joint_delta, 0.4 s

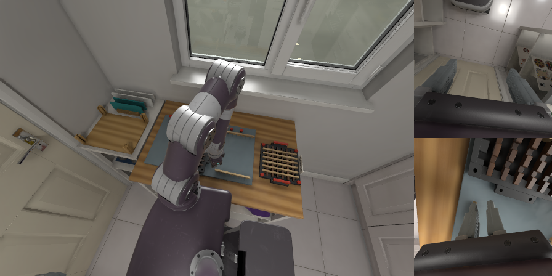R joints 112 36 31 126 -2 -13 44, -22 -402 71, 1 0 -100, 44 -90 1, 18. L joints -5 12 33 108 0 27 5, 382 157 204, 0 0 -100, 0 100 0, 94. Torso joints 785. Base. Head -80 58. Camera -48 -70 847, 9 -52 -85, -98 -18 0

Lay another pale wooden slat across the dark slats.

R641530502459521509613500 L500500500500499499501500 B500500500
